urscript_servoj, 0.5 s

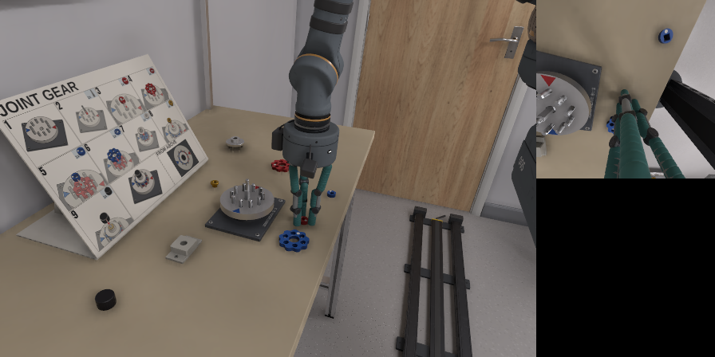R joints 69 -67 58 113 -2 12 26, 452 -159 14, 0 0 -100, -54 -84 0, 19. Torso joints 881. Base. Camera 299 458 464, 31 -81 -50, -93 -37 2
servoj([1.2015, -1.1610, 1.0039, 1.9638, -0.0321, 0.2026, 0.4567])
rq_move(217)
set_torso([0.881])
set_base([0.000, 0.000, 0.0000])

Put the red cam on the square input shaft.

servoj([1.1621, -1.1219, 0.8212, 1.9851, -0.0853, 0.3871, -0.0024])
rq_move(223)
